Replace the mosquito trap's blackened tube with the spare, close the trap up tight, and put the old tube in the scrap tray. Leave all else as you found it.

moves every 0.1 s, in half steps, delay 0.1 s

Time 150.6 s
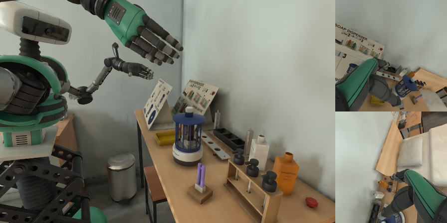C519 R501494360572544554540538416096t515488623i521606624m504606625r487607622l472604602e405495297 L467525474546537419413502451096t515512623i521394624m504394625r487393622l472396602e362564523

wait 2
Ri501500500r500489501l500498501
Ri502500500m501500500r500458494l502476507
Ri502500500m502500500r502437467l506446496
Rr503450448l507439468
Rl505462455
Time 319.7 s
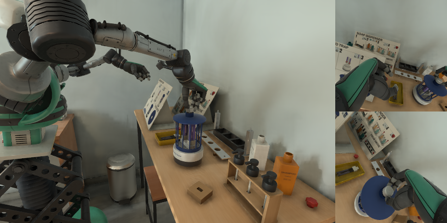C519 R524553415499600501579500561021t513529624i524567625m506562624r490540559l479540554e454483336 L470531476552564443426500433017t515475624i516431625m507457574r490460566l478461560e359522535

R501498504499548498500t501501500i500499500m500499500r500500501l500500501
R502500501500504500500t500499500i500501500m500501500e508516492
R502500499498458501500t501499500i500502500m500502500e520558451
R503502495500426500500t501499500i500503500m500503500
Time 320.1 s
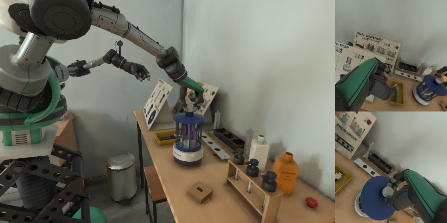C519 R524553416500600501591500542024t512526624i524568625m506563624r491540560l479540554e455484336 L470532477552564443426500433017t515475624i516431625m507457574r490460566l478461560e359522535

R503500495500412500500t501499500i500503500m500503500
R502498499501408498500t502497500i500505500m500507500r500500502l500500502
R501500502501408498500t502496500i500503500m500507501l501499502
R500500500502402499500t502496500r500500502l501499503
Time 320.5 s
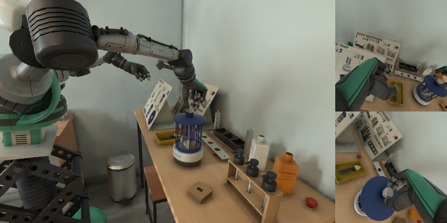C519 R524552416500600500550500587033t514523624i524572625m506569624r491540561l478540556e460499330 L470531477552564443426500433017t515475624i516431625m507457574r490460566l478461560e359522535

R499500498501396502500t501499500r500500502
R500500500500388500500m500501500r500500502l500500502
R499500502500380500500r500500502
R497500503502402501500r499500502l500500501
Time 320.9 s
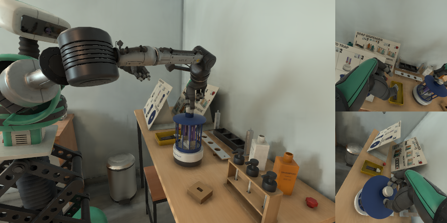C519 R525552415500600500488500599037t515520624i524573625m506572625r491540564l479539558e467504339 L471531477552564443426500433017t515475624i516431625m507457574r490460566l478461560e359522535

R495500503502448501500l500500501
R498500501500484500500
Rr500500501
R498500499498500501500
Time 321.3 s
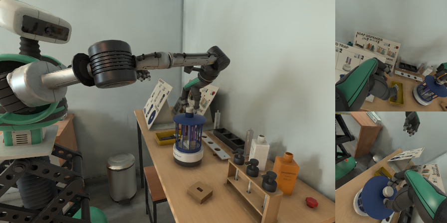C519 R524552416500600501446499584037t515521624i524573625m506572625r490540565l479539559e471508352 L471532477552564443426500433017t515475624i516431625m507457574r490460566l478461560e359522535

Rt500505500i500495500m500495500
R498502501
Rt500505500i500495500m500495500
Rt500504500i500495500m500496500
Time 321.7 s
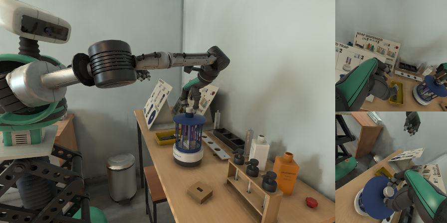C519 R524553416500600501446500584029t515525624i524569625m506568625r490540566l479539559e471508352 L471532477552564443426500433017t515475624i516431625m507457574r490460566l478461560e359522535

R499498498500522500500t500501500i500499500m501500500
R499500498498558501500t500504499i499498499m500499499r500501499l500500499
R501500496500586500500t501508498i499496499m500497499r500500497l501500497
R499498498500596500500t501510497i499494498m500495498
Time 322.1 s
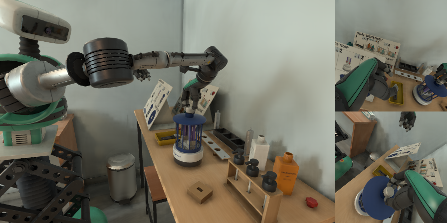C519 R524553416500600500462500593025t515527624i524568626m506567625r490540566l479539559e469506346 L471532477552564443426500433017t515475624i516431625m507457574r490460566l478461560e359522535

R500498500500598500500t502510497i499493498m500495498r500500497l501501497
R500498500500598500500t502510497m500495498r500500497l501500497
R501496502501596498500t502512497i499492498m500494498r500500497l500500498
R499496504501594498500m500495499r500500497l500500498
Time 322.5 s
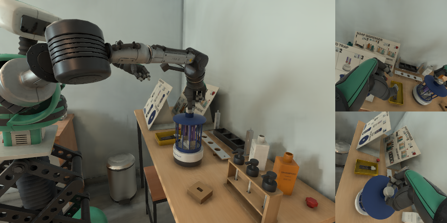C519 R524553415499600500537501593022t515528624i524567625m506565624r490540561l479539555e460498330 L470531477552564443426500433017t515475624i516431625m507457574r490460566l478461560e359522535

R499496504502576499500t501507498i499496499m500498499r500500499
R501496502500542500500t501501500i500501500m500501500r500500501l500500501
R501498502500500500500t501500500i500502500m500502500
R501498502500454500500t501499500i500503500m500502500
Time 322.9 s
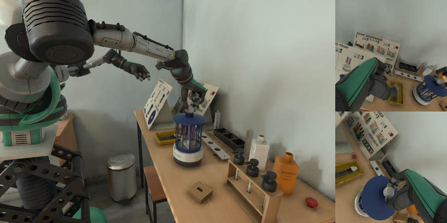C519 R524553415500600501572500569024t513527624i524566625m506565624r490540560l479539554e457491331 L470531477552564443426500433017t515475624i516431625m507457574r490460566l478461560e359522535

R502500499500422500500t501499500i500503500m500503500r500500501
R501500498500408500500t501499499i500503500m500503500
R501500498500404500500t500498499m500503500
R500498500500402500500t500498500i500502500m500503500
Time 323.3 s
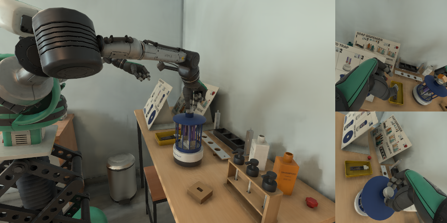C519 R524553415500600500527500596030t514525624i524570625m506569624r490540562l479539555e463502332 L471531477552564443426500433017t515475624i516431625m507457574r490460566l478461560e359522535

R498498501502400499500t501498500m500503500r500500502l500500502
R496498501502400501500t501498501m500502501l500500503
R496500501501412502500i500501501m500502501r500500502l500500503
R499500502501448502500r500500502
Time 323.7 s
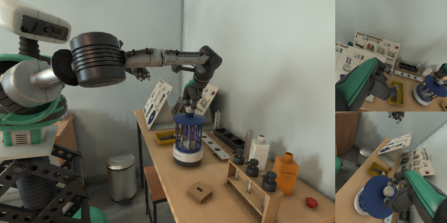C519 R524552415501600500467500594034t515522624i524572625m506572625r490540563l478539557e469506344 L470531477552564443426500433017t515475624i516431625m507457574r490460566l478461560e359522535

Rt500499500l501500501
Rl501500501
R498500499r500501501
hold
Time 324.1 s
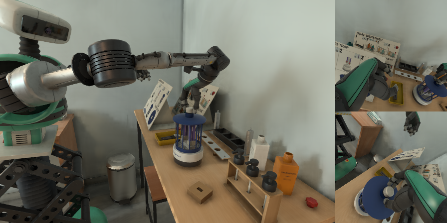C519 R524552415500600501447499584037t515521624i524573626m506573625r490540565l479539559e471507352 L471532477552564443426500433017t515475624i516431625m507457574r490460566l478461560e359522535

Rt500501500i500497499m500499500
R499500502t500506500i500493499m500495500
R499498502t500510500i500494500
Rt500504500i500496500m500495500
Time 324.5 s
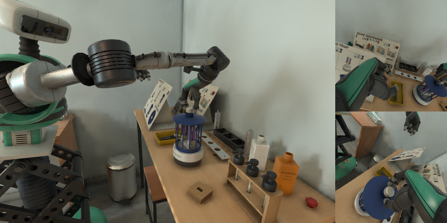C519 R524553416500600500447499585030t515524624i524568625m506570625r490540566l479539559e471507352 L471532477552564443426500433017t515475624i516431625m507457574r490460566l478461560e359522535

R501498502t500504500i499500500m500495500
R501502502500502500500t500501500i499498500m500499500
R500506500t501510498i499494499m500497499r500500499l500500499
R500508500t501517495i499491498m499494497r500500497l500500497
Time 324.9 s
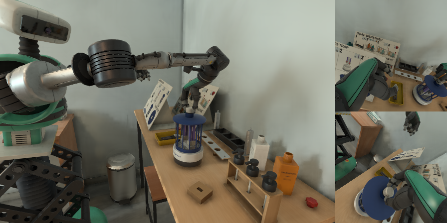C519 R524553416500600501447499585025t515526625i524567626m506566625r490540566l479539559e471507352 L470531477552564443426500433017t515475624i516431625m507457574r490460566l478461560e359522535

R500510500500502500500t502521493i499489497m499492496
R500510500500522500500t502523492i498488496m500491496r500500497l501500497
R500508500498548501500t503525491i498487496r500500497l501501498
R502508499498564501500t503527491i498487496m500491497l501501498
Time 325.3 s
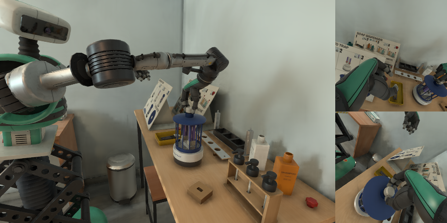C519 R524553416500600501456499590021t514528624i524565625m506564624r491540562l479539556e469507346 L470531477552564443426500433017t515475624i516431625m507457574r490460566l478461560e359522535

R502508499500570500500t504527490r499500497l500500498
R502508499500572500500l500500498
R502508501500572500500r500501497l500500498
R501508502500572500500
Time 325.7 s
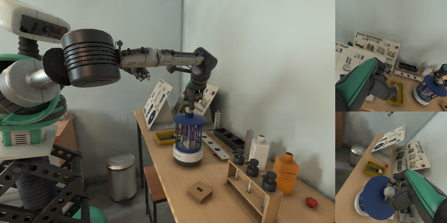C519 R524553415500600500497500600021t514529624i524565625m506564624r490540559l479540554e465504336 L470531476552564443426500433017t515475624i516431625m507457574r490460566l478461560e359522535

R501508504500572500500r500501498l500501498
R501510504500572500500
R503510503500572500500
R501510504500570500500r499501499l500501499
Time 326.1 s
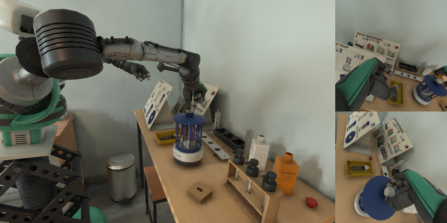C519 R524553416500600501551499586021t513529624i524565625m506564624r490541557l478541551e459495330 L470531476552564443426500433017t515475624i516431625m507457574r490460566l478461560e359522535

R501510504498570501500
R503510503499572502500
R503510503499572502500
R502510501500552500500t507527490r500501500
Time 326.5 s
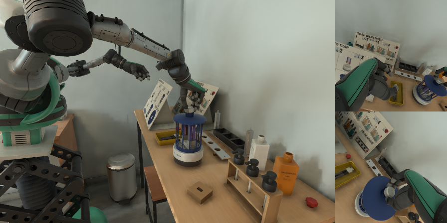C519 R524554416500600501583500556021t512529624i524565625m506564624r490542556l478542551e456486335 L470531476552564443426500433017t515475624i516431625m507457574r490460566l478461560e359522535

hold
hold
R502510499498502501500
hold
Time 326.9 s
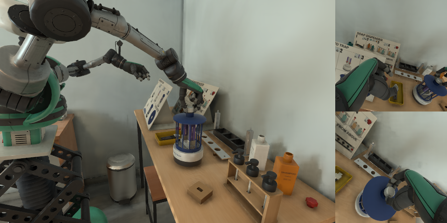C519 R524554416500600501593499536021t513529624i524565625m506564624r490543556l478542551e454480340 L470531477552564443426500433017t515475624i516431625m507457574r490460566l478461560e359522535

hold
R502502501500500500500
hold
R502502501t508527490
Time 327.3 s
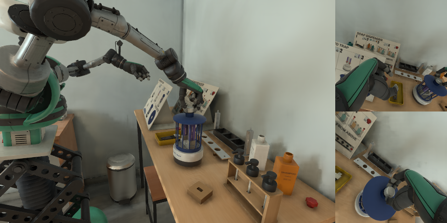C519 R523553415501600501593499536021t513529624i524565625m506564624r490543556l478542551e453480340 L470531477552564443426500433017t515475624i516431625m507457574r490460566l478461560e359522535

hold
hold
R500500500
hold
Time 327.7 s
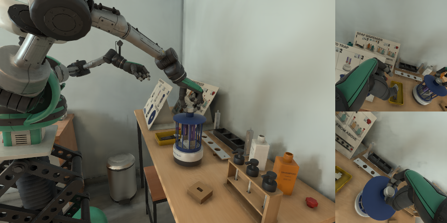C519 R523553416500600501593499536021t516529624i524565625m506564624r490543556l478542551e453480340 L470531477552564443426500433017t515475624i516431625m507457574r490460566l478461560e359522535

hold
hold
R500500500
Rt504527490i497486495
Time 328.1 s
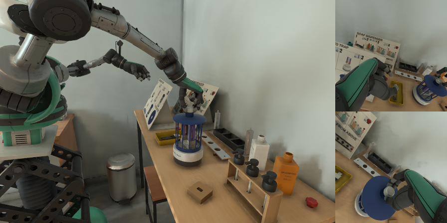C519 R523553415500600500593499536021t516529624i524565625m506564624r490543556l478542551e453480340 L470531477552564443426500433017t515475624i516431625m507457574r490460566l478461560e359522535

hold
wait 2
R503504503t502514496i499493498m500496498
R503508505499494502500t499500500i501500500m500499500e513520495
R505508503499464502500t500499500i500501500m500501500e525556462
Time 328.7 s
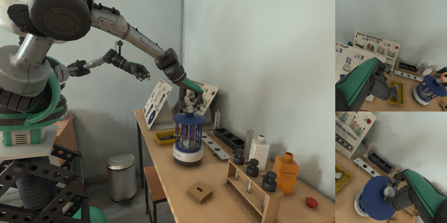C519 R523554415500600500593499536022t515528624i523566625m506564624r490543556l478542551e453480340 L470531477552564443426500433017t515475624i516431625m507457574r490460566l478461560e359522535

R504508501499430502500t500499500i500502500m500502500e527578443
R503504497500412500500t501499500i500503500m500503500
R503502497502408499500t500499500i500503500m500504501
R502500499502406501500t499494500i500506501m500510502r500500503l500499503
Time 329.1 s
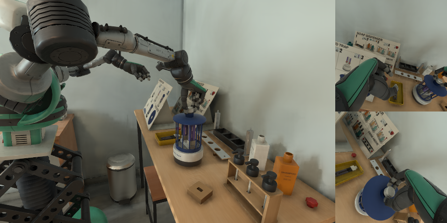C519 R524554416500600499560501580028t516525624i524569625m506566624r490543556l478542551e459496330 L471531476552564443426500433017t515475624i516431625m507457574r490460566l478461560e359522535

R502498499502402501500i500505500r500499504
R502496499502396501500t499496500r500498507l501498506
R502496499502390501500t500499500l500499503
R500498500502382501500r500501503l500500503
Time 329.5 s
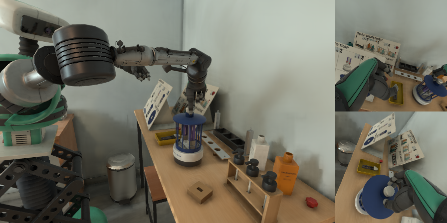C519 R524553416500600499492501600039t515519624i524574625m506574625r490541563l478540556e467505339 L470531477552564443426500433017t515475624i516431625m507457574r490460566l478461560e359522535

R497500503502396501500r500500502l500500502
R497500503502438501500r500500502
hold
Rl501500501
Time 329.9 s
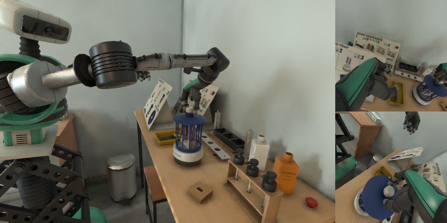C519 R524553416500600500447500585039t515519624i524574625m506574625r490541565l478540558e471508352 L471532477552564443426500433017t515475624i516431625m507457574r490460566l478461560e359522535

Rr500499501
hold
Rt500502500i500499500m501499500l500499501
R499496502t500507500i500494500m501493500
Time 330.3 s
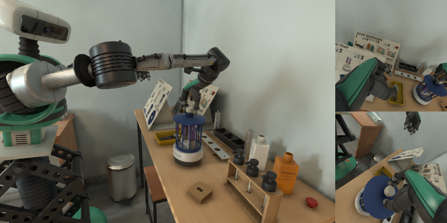C519 R524553416500600500447500585039t515520624i524574625m506574625r490540566l479540559e471508353 L471532477552564443426500433017t515475624i516431625m507457574r490460566l478461560e359522535

R499492502t500508500i500492500m500492500
Rt500506499i500498500m500497499r500500499
R500496500500502500500t501515496i499494499m499494498r500500497l501501498
R500500500t502519494i499491498m500492497
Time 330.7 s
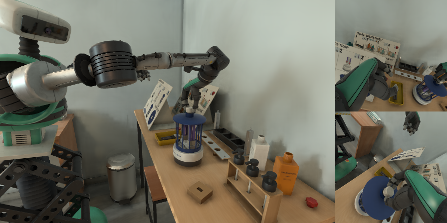C519 R524552416500600500447500585026t515527624i524569625m506568625r490540566l478539559e471508353 L470531477552564443426500433017t515475624i516431625m507457574r490460566l478461560e359522535

R498504501t501513497i499493499m500495499r500500497l501501497
R498506501t501514496i499492498m500496499r500500497
R498510501500504500500t502517495i499491498m500495498l500500498
R500510500498524501500t502520493i499490497m500493497r500500497l500500498
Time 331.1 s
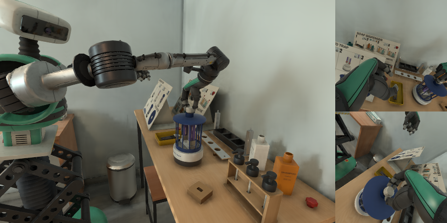C519 R524553416500600500448500586022t515529624i524567625m506565624r490540561l479540556e471508352 L470531477552564443426500433017t515475624i516431625m507457574r490460566l478461560e359522535

R500510500498550501500t503523492i498489497m500492497l500500498
R500508500498566501500t503524491r500501497l500501498
R500508500500570500500r500501497l500501498
R501508502500556500500l500501498
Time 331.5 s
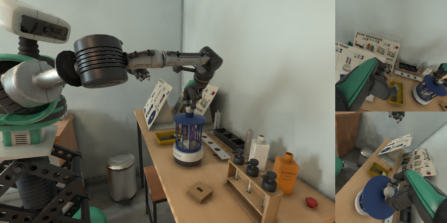C519 R524553416500600499480501598021t514529623i524567625m506565623r490540559l478541553e469506343 L470531476552564443426500433017t515475624i516431625m507457574r490460566l478461560e359522535

R501508502500538500500
R502510501500528500500r500501499l500501498
R502510501500524500500
R502510501498524501500
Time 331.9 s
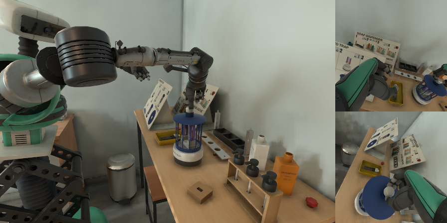C519 R524553416500600500509500600021t514529623i524567625m506565623r490542557l478542551e464504335 L470531477552564443426500433017t515475624i516431625m507457574r490460566l478461560e359522535

R502510501498526501500t504524491m499492497r499502499
R502510501498540501500
R502510501498556501500
R502510499500552500500
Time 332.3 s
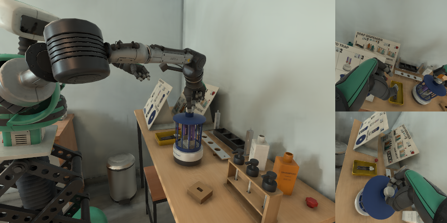C519 R524553416500600500530500595021t514530623i524567625m506565623r490543556l478542551e463502332 L470531477552564443426500433017t515475624i516431625m507457574r490460566l478461560e359522535

R504510499500538500500
R504510501498528501500
R504510501498524501500
R504510499498524501500t505523492i498488496
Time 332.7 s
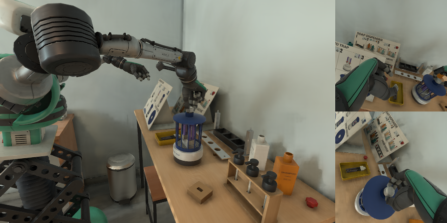C519 R524553417500600500555500583021t514530623i524567625m506565623r489543556l478542551e460496331 L470531477552564443426500433017t515475624i516431625m507457574r490460566l478461560e359522535

R502502499500494500500
hold
hold
hold
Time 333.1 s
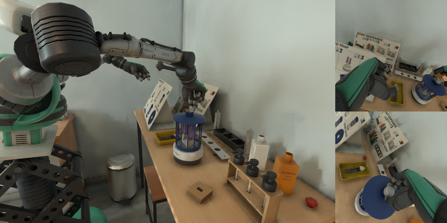C519 R524553417500600501553500585021t516530623i523567625m506565623r489543556l478542551e460497331 L470531477552564443426500433017t515475624i516431625m507457574r490460566l478461560e359522535

hold
hold
R503506497498502501500
R502508499
R502510499498502501500
